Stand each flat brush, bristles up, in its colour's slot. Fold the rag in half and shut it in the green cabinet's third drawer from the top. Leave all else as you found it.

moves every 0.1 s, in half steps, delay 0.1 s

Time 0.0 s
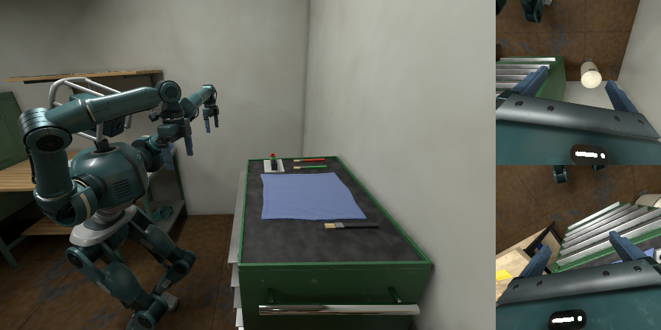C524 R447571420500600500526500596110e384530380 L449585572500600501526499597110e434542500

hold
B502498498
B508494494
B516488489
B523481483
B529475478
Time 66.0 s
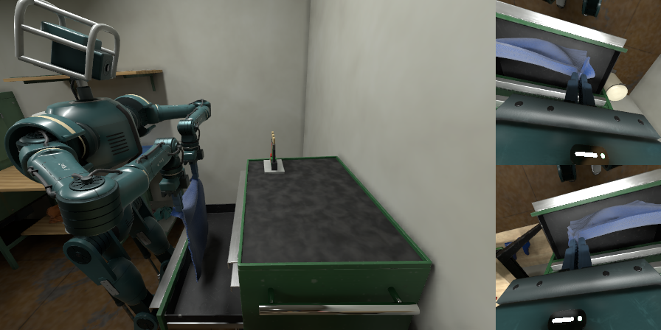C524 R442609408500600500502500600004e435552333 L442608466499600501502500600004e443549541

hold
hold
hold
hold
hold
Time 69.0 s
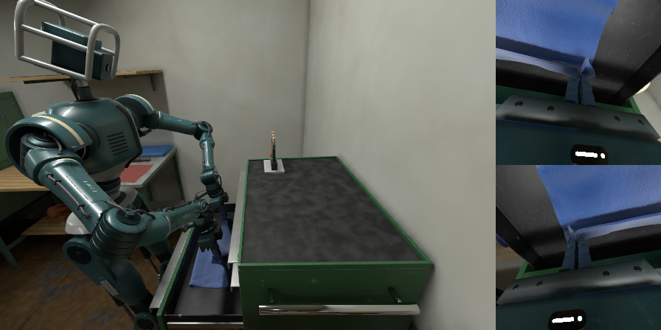C524 R467664407519598500502500600004e434577343 L467664465519598500502500600004e442575531

R458550502501500522500 L458550502501500522500
R465540499501500518500 L466538501501500518500
R476528499500500514500 L474528500500500512500
R486516500499500508500 L484518500499500508500
R494508501501500504500
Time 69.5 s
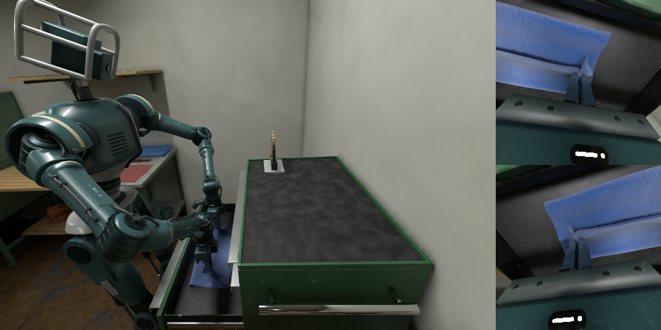C524 R457677407502600500502500600004e434583347 L457676465502600500502500600004e441581528

L498502500
hold
hold
hold
R496502499 L496504501
R490506499 L490506499
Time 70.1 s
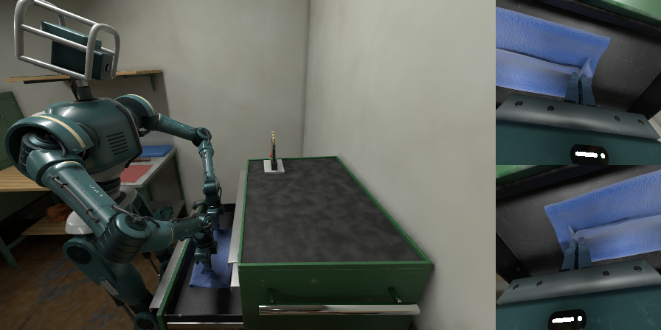C524 R457678408500600500502500600004e434583348 L456677465500600499502501600004e440582527

R482512499 L482512501
R475514497 L476516499
R469518496 L467520499
R467522497 L463520497
R467522499 L465520499502500500500
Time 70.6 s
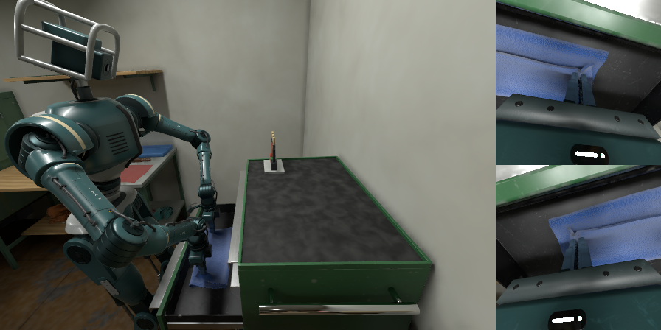C524 R450681407500600500502500600004e432585347 L450682465500600500502500600004e439584527

R473518498 L472518500
R480512499 L478514499e499506496
R488508498498500500526e500500502 L486508500500500500526
R494504497 L494504501
R499502496 L499502504
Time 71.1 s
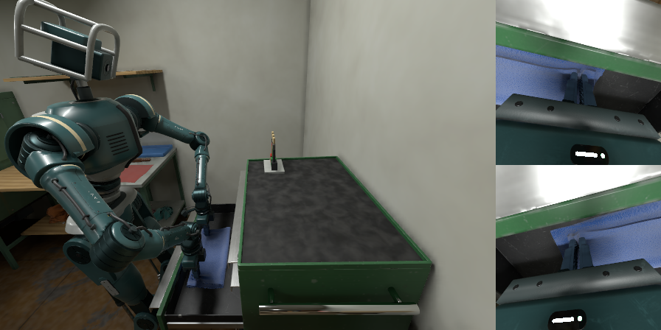C524 R445685407500600500502500600006e429588346 L444685465500600500502500600007e437587527

R501500494 L499500506
R501500490 L499500508
R501496490 L501498510
R501492490 L502494512
R499482492 L501480510
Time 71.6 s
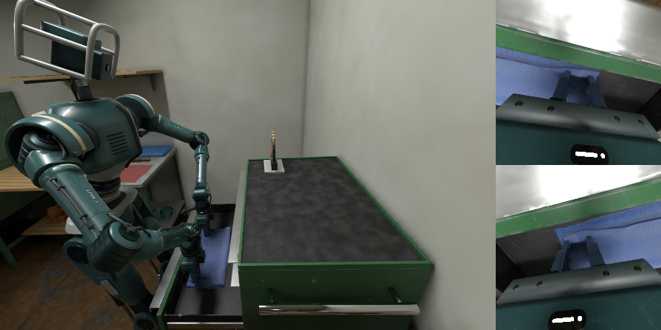C524 R445685405500600499502501600030e429587345 L444685466500600500502500600030e437587528

R499468494 L499466506
R499452494 L501452506
R499440492 L501440508
R499430490e504460469 L501430508
R498428488e504458469 L499428510
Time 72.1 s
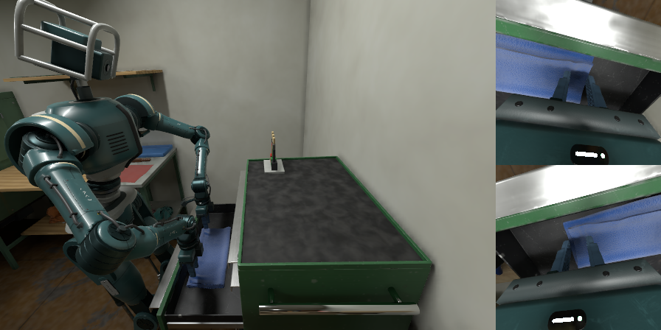C524 R445673402500600499502501600030e429582340 L444673469500600500502500600030e437581534

R499444490 L499444508500500502500
R499462494 L501462506
R499482496 L500482502e505484505
L500494502
hold
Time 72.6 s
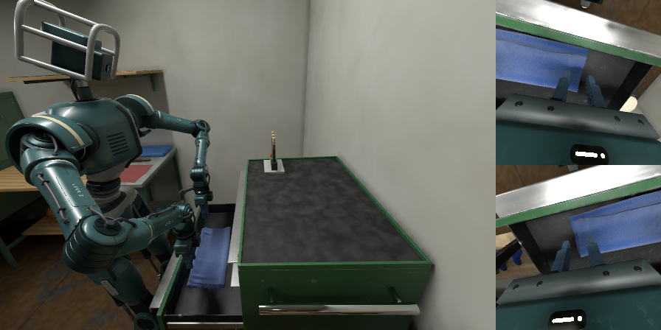C524 R445662400500600499502501600030e429575334 L444662471500600500502500600030e438574539

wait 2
R491500495502498502500
R478500489504498501500
R460502477508496503500
R445502467512496502500
R430504459515494504500
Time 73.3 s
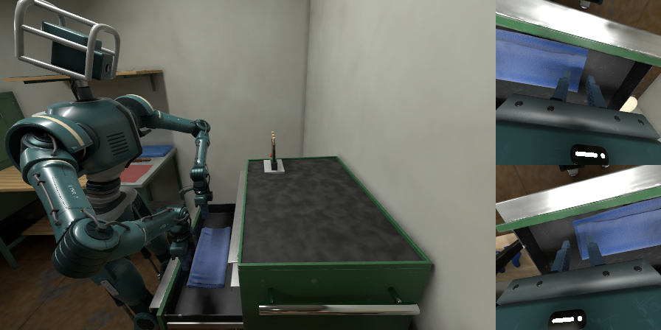C524 R440662398499600503500497600030e425574330 L444662471500600500502500600030e438574539

R421504455515492506500
R417506453515492506500e430472445
R421508455515494506500e433470453
R436518463515494506500
R455528470511496505500
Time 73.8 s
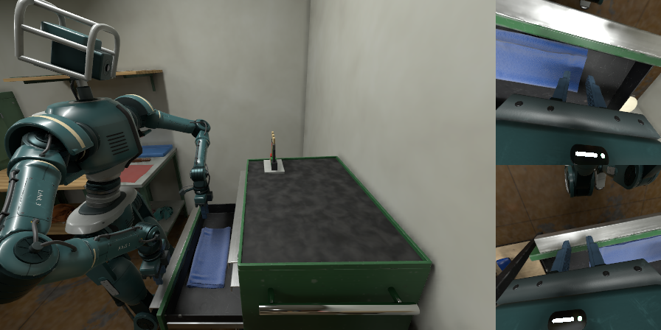C524 R420663386494599516495484598030e407568316 L444662471500600500502500600030e438574539

R483536480506498499500
R509538489503500495500
R534530495503500492500
R554520498500502486500
R579514499501504478500
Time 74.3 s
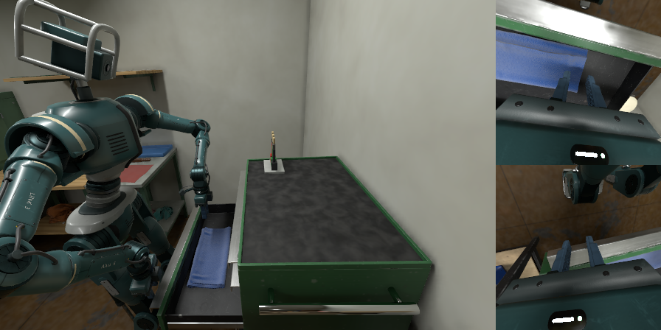C524 R415671381493597522493477597030e403569314 L444662471500600500502500600030e438574539

R589508500500506474500
R597502498500506472500e513508508
R603502500502506469500e516510510
R603500500501506467500e510514511
R601500500501506465500e508520513
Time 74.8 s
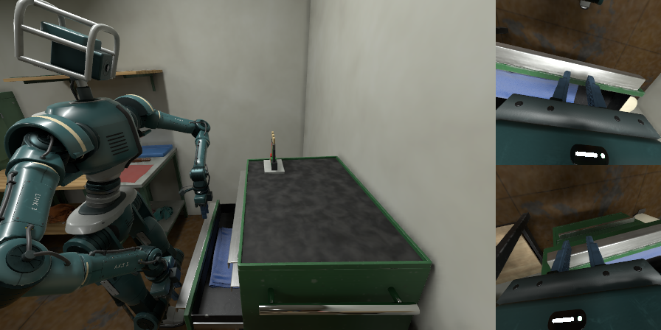C524 R439673381518596522492479597030e406572316 L444662471500600500502500600030e438574539

R593500501501506467500
R589500502502506469500
R583500500500506472500
R577500499500504474500
R569500500501504478500
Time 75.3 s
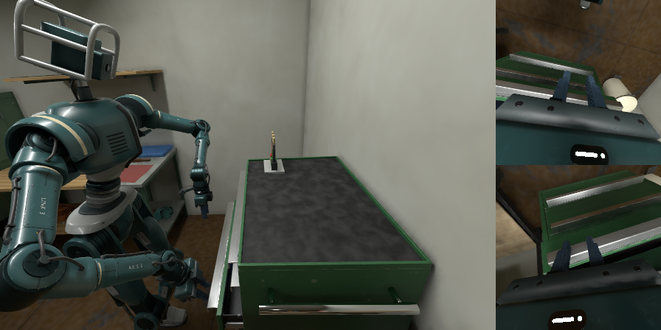C524 R463674381546586521492480598030e407579320 L444662471500600501502499600030e438574539

R561500500501504480500
R548500499500502486500
R538500499499502492500e514508512
R528500500499500496500e518500510
R524498501
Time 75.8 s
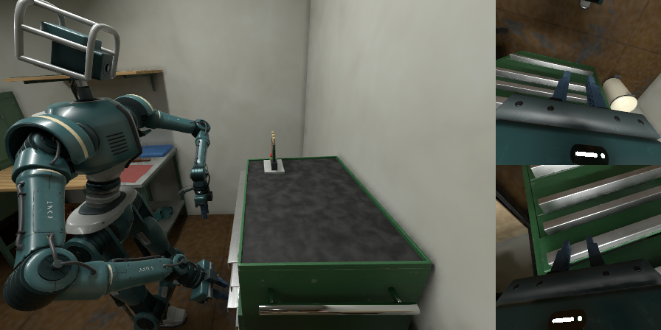C524 R478674380559578520492481598030e408584324 L444662471500600501502499600030e438574539

R516500498500500500500
R512502498
R510502499
hold
R502496500
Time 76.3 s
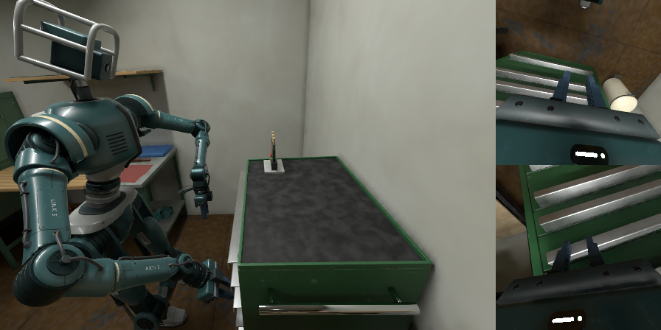C524 R481674380560578520491481598030e411584325 L444661471500600501502500600030e438574539

R490490499
R468482501
R445476500
R439472500
R441474500
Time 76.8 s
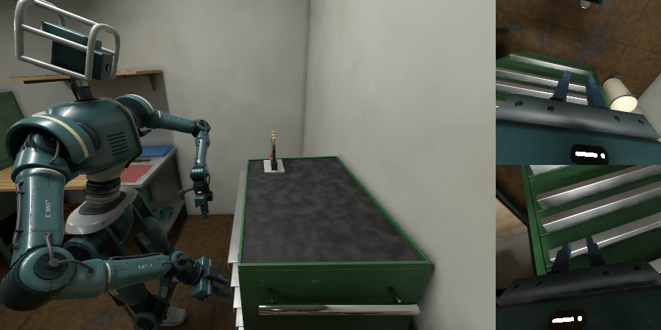C524 R476670381560577520491481598030e407582322 L444662471500600500502500600030e438574539

R456480502
R472486500
R486494500
hold
hold
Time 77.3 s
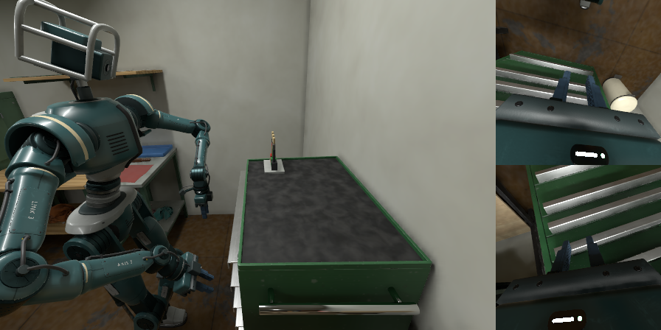C524 R465665381560577520491481598030e400579317 L444662471500600500502500600030e438574539

hold
hold
hold
hold
hold
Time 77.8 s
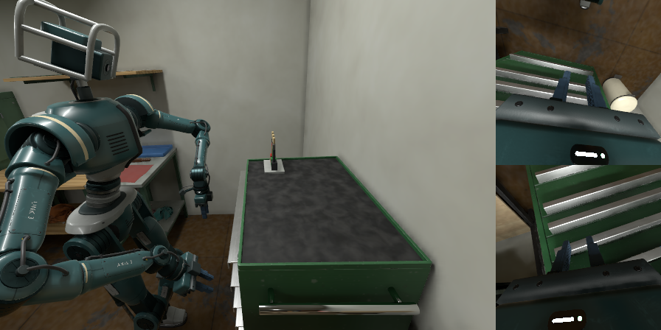C524 R465665381560577520491481598030e400579317 L444662471500600501502499600030e438574539

hold
hold
hold
hold
hold
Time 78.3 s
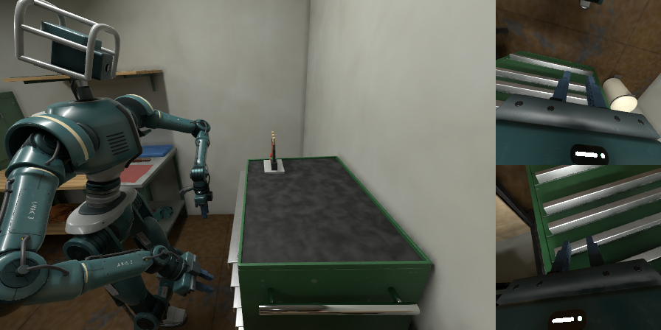C524 R465665381560577520491481598030e400579317 L444662471500600501502499600030e438574539

done
